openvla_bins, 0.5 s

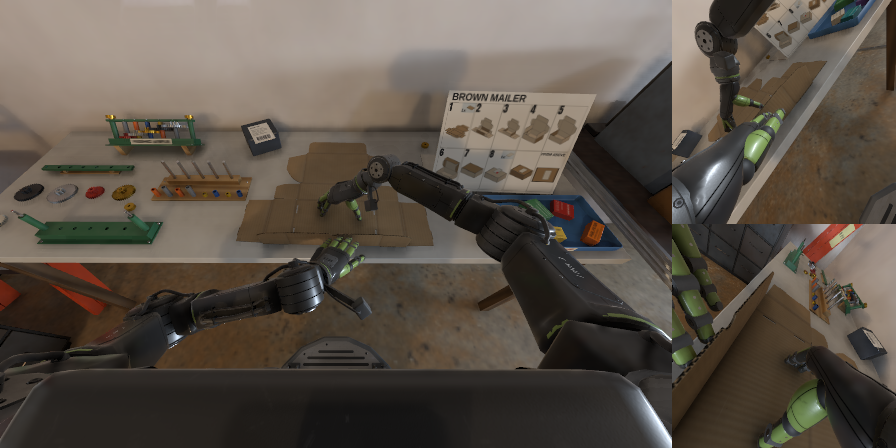R 14 -28 723, 1 57 82, -98 -15 11, 96, tips 15 -12 123, 21 106 124, 1 112 124, -13 107 122, -28 104 102. L 3 135 575, 2 55 84, -42 76 -49, 29, tips 56 -104 74, 27 -143 97, 5 -152 104, -17 -143 99, -40 -120 88. Base. Head 0 55. Camera 1297, 0 -57 -82

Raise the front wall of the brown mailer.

128 128 128 128 128 128 241 128 128 128 128 128 128 129 124 129 128 128 128 128 128 128 129 112 145 128 128 128 79 128 128 128 128 128 128 128 127 127 127 127 126 128 128 128 128 128 128 128 128
